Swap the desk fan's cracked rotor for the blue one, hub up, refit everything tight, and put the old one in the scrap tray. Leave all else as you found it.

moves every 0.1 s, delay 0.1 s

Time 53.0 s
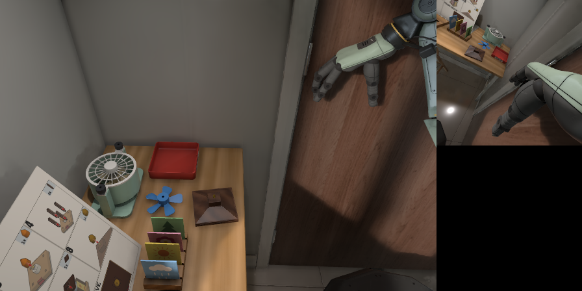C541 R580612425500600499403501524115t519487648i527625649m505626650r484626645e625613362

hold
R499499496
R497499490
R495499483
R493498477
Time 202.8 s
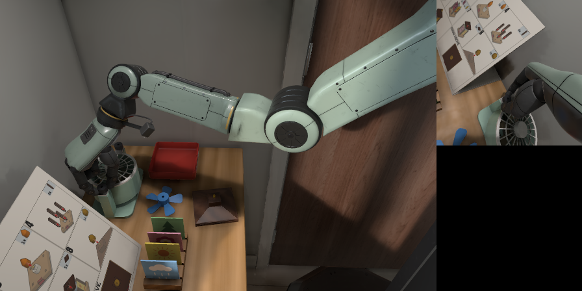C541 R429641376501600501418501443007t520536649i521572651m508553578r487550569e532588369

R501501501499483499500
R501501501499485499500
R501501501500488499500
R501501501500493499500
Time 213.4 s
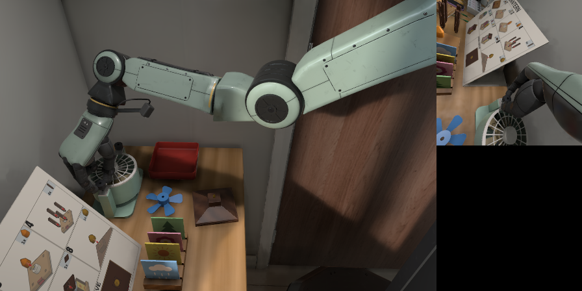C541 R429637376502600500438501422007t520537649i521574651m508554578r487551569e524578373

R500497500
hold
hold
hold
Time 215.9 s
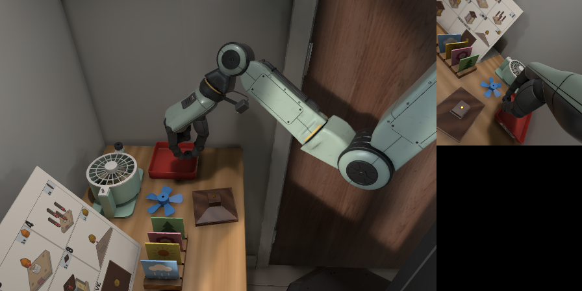C541 R480636400500600499402500480007t520537649i521574651m508554578r487551569e573610365

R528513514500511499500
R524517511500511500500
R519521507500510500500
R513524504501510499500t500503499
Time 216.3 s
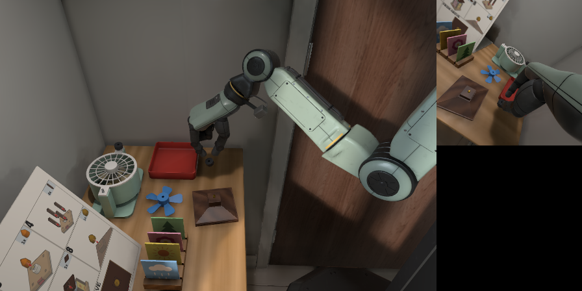C541 R493641406500600498400500498000t520541648i522568649m508554578r487551569e583613359

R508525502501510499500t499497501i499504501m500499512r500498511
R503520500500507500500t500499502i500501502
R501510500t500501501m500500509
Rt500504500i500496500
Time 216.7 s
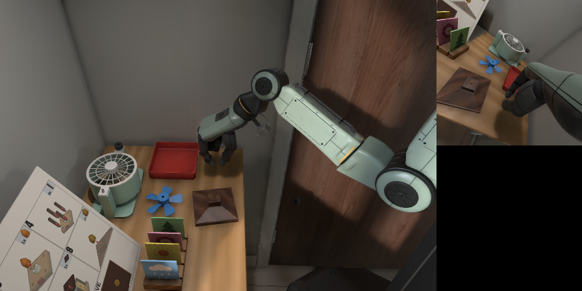C541 R497651407500600498401501511001t519541648i522569650m508552588r487548578e589614355

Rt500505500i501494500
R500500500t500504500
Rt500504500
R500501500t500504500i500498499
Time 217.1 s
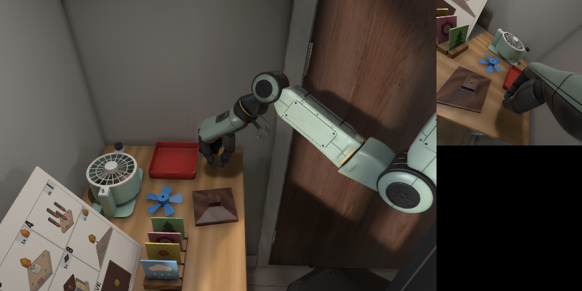C541 R497652407500600498401500512000t520546649i522564651m508553590r487549580e590614354

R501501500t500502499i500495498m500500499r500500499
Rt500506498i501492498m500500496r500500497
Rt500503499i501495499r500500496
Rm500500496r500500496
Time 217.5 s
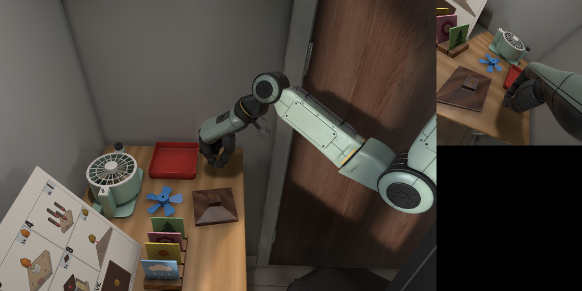C541 R497652407500600498401500512000t520547649i522563650m508553588r487549579e590614354

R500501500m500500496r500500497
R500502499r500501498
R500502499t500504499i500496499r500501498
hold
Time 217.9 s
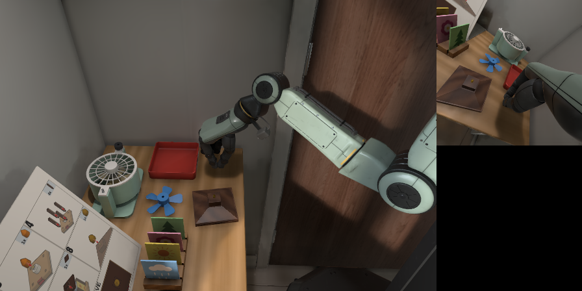C541 R497653407500600498401500512000t519547649i523562650m508553583r487549574e590614354

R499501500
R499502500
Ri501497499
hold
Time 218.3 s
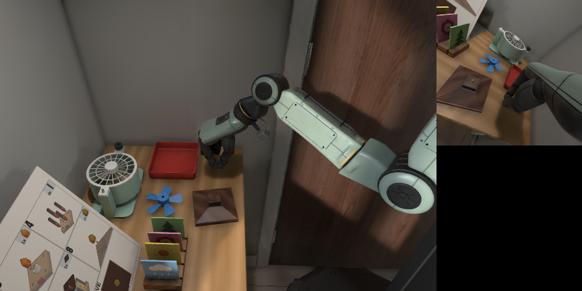C541 R497653407500600498401501512000t519547649i522562650m508553583r487550573e590614354

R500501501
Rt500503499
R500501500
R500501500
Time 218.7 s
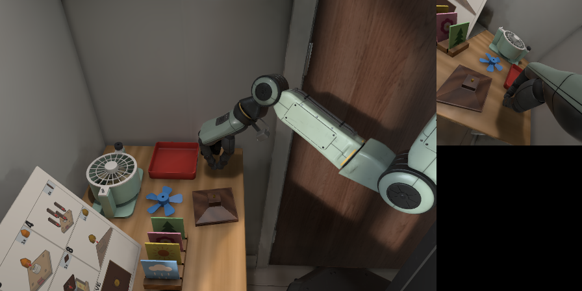C541 R497654407500600498401500512000t519547649i523563650m508553583r487550573e590614354

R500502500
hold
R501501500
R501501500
